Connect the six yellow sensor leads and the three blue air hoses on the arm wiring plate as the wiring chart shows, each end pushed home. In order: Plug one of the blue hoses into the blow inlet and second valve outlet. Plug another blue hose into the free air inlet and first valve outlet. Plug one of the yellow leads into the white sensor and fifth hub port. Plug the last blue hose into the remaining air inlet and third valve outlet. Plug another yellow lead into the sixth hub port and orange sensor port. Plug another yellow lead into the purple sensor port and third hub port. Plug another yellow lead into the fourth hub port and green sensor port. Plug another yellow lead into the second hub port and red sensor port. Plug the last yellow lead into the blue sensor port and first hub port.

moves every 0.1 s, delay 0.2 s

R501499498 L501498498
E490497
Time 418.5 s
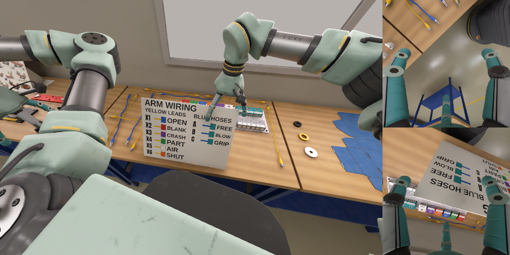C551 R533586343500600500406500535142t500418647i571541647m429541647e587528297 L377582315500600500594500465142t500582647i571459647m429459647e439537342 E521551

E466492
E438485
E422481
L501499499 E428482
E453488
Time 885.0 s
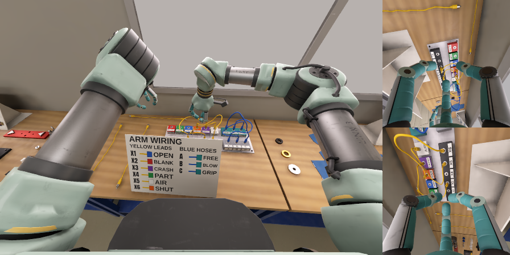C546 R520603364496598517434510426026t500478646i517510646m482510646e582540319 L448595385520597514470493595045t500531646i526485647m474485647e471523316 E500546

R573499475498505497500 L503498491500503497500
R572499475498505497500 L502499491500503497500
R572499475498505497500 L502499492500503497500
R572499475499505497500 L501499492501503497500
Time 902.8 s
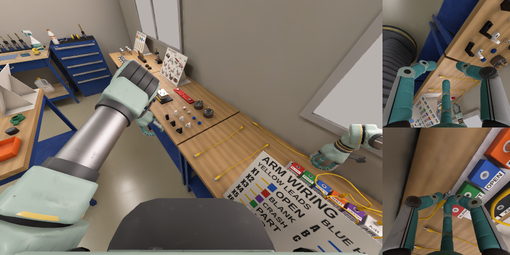C546 R658649331497600503417499444006t500484646i506507643m495507642e640560268 L453632373539591513488491599045t500531646i526485647m474485647e467538321 E500546

R429471513505496506500
R429471512505497506500
R429471512505496506500
R429471512505497506500
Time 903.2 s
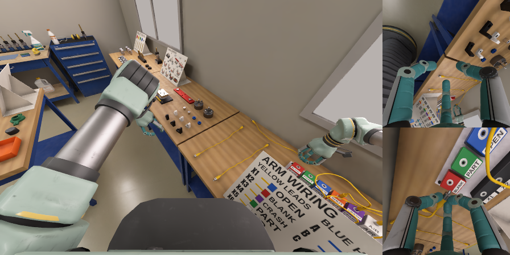C546 R640642335492599507419498442006t500484646i506507643m495507642e641556265 L453632373539591513488491599045t500531646i526485647m474485647e467538321 E500546

R429470513506496506500e496492512
R429470513506497506500e495491516
R429471513506496506500
R429471512505497506500
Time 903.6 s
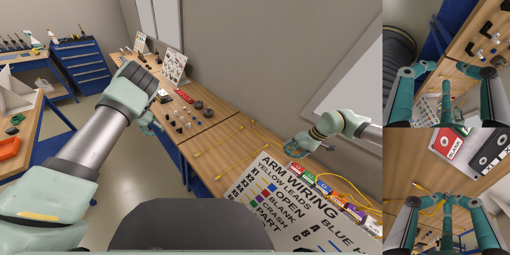C546 R615633340485598513421496438006t500484646i506507643m495507642e641554266 L453632373539591513488491599045t500531646i526485647m474485647e467538321 E500546

R429471512505497506500
R429471513506497506500
R429471513506496506500
R429471513506496506500
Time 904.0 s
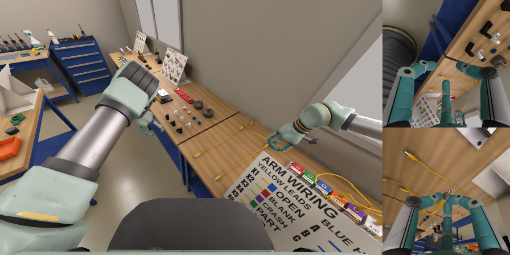C546 R596625344480596517423495436006t500484646i506507643m495507642e638552273 L453632373539591513488491599045t500531646i526485647m474485647e468538321 E500546

R429471513506496506500e480493534
R429472512506497506500e478491535
R429472512506497506500
R429472512506497505500
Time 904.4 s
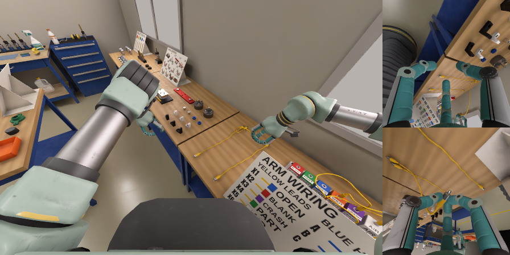C546 R572616349472593523427495432006t500484646i506507643m495507642e633550282 L454632373539591513488491599045t500531646i526485647m474485647e468538321 E500546

R429472512506497505500
R429471513507497505500
R429471513507497506500
R429471513507497506500e461490537
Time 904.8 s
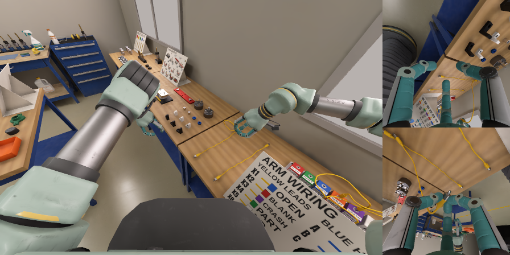C546 R553609353467590527429495430006t500484646i506507643m495507642e625547293 L454633373539591513488491599045t500531646i526485647m474485647e468538321 E500546

R429471512506497506500e459491536
R430470512506497505500e456489535
R430469511506497505500e454489533
R432465511507497505500
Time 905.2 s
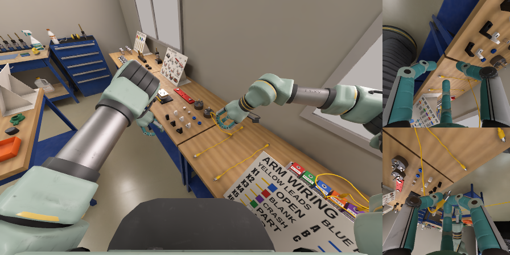C546 R531600358461586532431496428006t500484646i506507643m495507642e613544304 L454632373539591513487491599045t500531646i526485647m474485647e468538321 E500546

R434461509507497505500
R437457508507497504500
R440454507506497504500
R445455506506497504500
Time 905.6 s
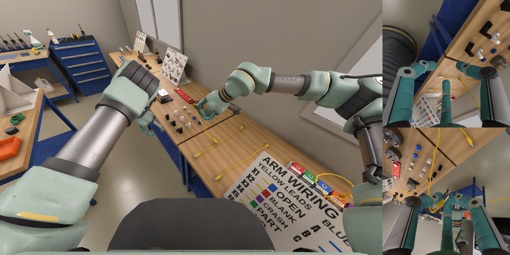C546 R510589361456582536434497425006t500484646i506507643m495507642e599539312 L454632373539591513487491599045t500531646i526485647m474485647e468538321 E500546

R451459504
R462468502504498503500
R473476501
R485486500
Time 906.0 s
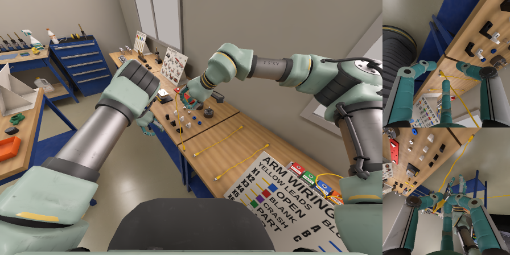C546 R494576364452578539436499423006t500484646i506507643m495507642e587533317 L454632373539591513487491599045t500531646i526485647m474485647e469538321 E500546

hold
R498496499
hold
R500498499501500500500
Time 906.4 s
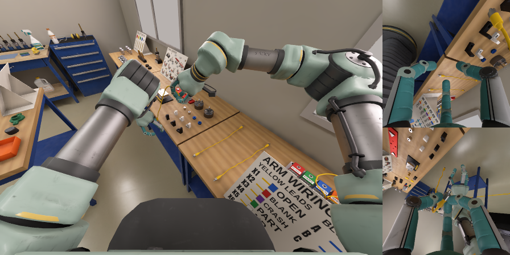C546 R488572364451577540437500423006t500484646i506507643m495507642e584532317 L454632373539591513488491599045t500531646i526485647m474485647e469538321 E500546

hold
hold
hold
B500501498
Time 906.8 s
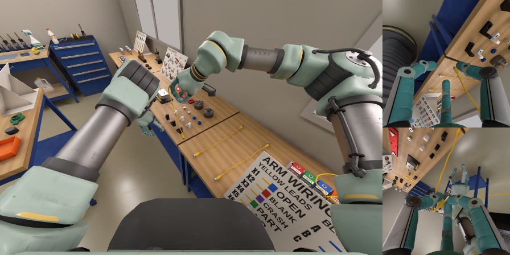C546 R488572365450577541437500423006t500484646i506507643m495507642e584531317 L454632373539591513488491599045t500531646i526485647m474485647e469538321 E500546

B500504490
B501509478
B501514465
B501519453
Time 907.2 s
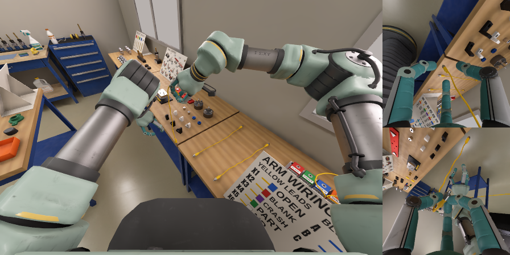C546 R488572365450577541437500423006t500484646i506507643m495507642e583531317 L454632373539591513487491599045t500531646i526485647m474485647e468538321 E500546

B502523442
B503527433
B503530426
B503531422
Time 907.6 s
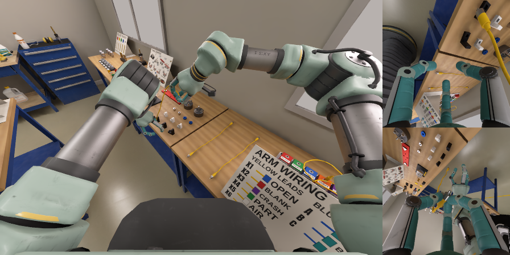C546 R488571365450577541437500423006t500484646i506507643m495507642e583531318 L454632373539591513487491599045t500531646i526485647m474485647e468538321 E500546

B503531421
B503531422
B503530425
B503528430
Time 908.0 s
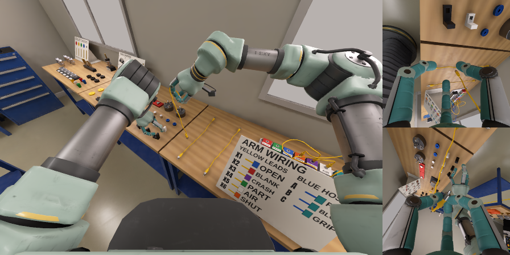C546 R488572365450577541437500423006t500484646i506507643m495507642e584531317 L454632373539591513488492599045t500531646i526485647m474485647e469538321 E500546

B503525438
B502521449
B501516460
B501511473
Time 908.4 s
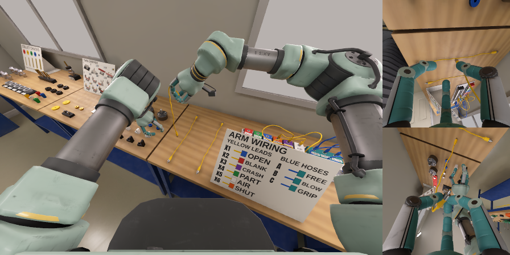C546 R488572365451577541437500423006t500484646i506507643m495507642e585532316 L454632373539591513488492599045t500531646i526485647m474485647e469538321 E500546

B500505486
hold
hold
hold
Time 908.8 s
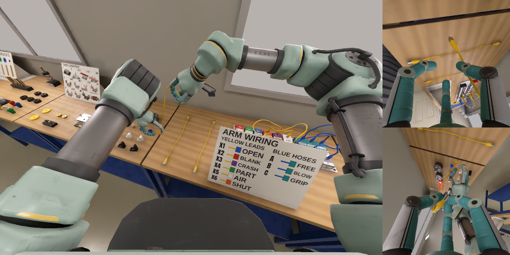C546 R488572365451577541437500423006t500484646i506507643m495507642e584531317 L454632373539591513488492599045t500531646i526485647m474485647e469538320 E500546

hold
hold
hold
R499504498 L499504499
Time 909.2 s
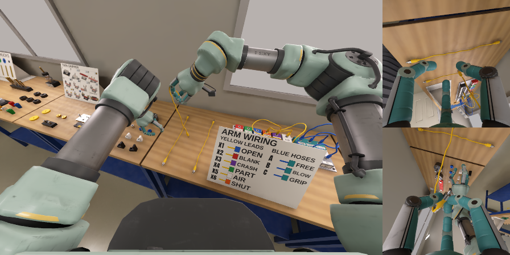C546 R488572365450577541437500423006t500484646i506507643m495507642e584531317 L454632373539591513488491599045t500531646i526485647m474485647e468538321 E500546

R500510498 L499510500
R500520497 L499519501
R499527498 L498525502500499500500
R499528498500499500500 L497526502
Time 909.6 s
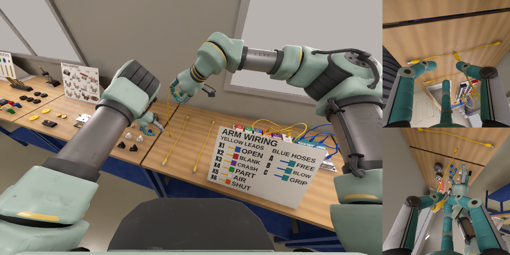C546 R488573365450577541437500423006t500484646i506507643m495507642e584533318 L454634373539591513488492599045t500531646i526485647m474485647e468540321 E500546

R498524498 L497522502
L498514501
R499507497
R500501497
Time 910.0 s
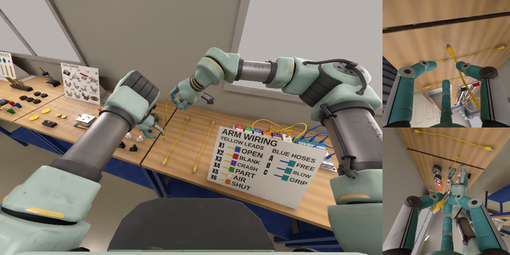C546 R488582364450577540437500422006t500484646i506507643m495507642e584538319 L453642374539591513487492599045t500531646i526485647m474485647e466546322 E500546

hold
hold
hold
hold
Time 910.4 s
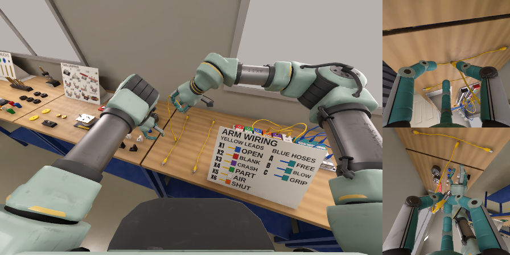C546 R488583364450577540437500422006t500484646i506507643m495507642e584539319 L453643374539591513487492599045t500531646i526485647m474485647e466547322 E500546

hold
R501499499
L501498499
hold
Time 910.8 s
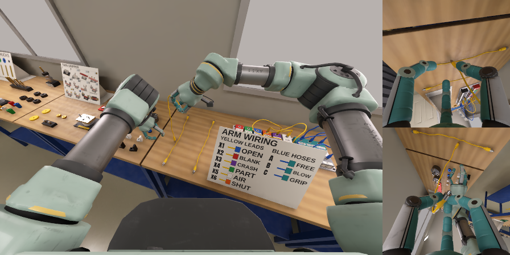C546 R488583364450577540437500422006t500484646i506507643m495507642e584539319 L453643374539591513487492599045t500531646i526485647m474485647e466547322 E500546

hold
hold
hold
hold
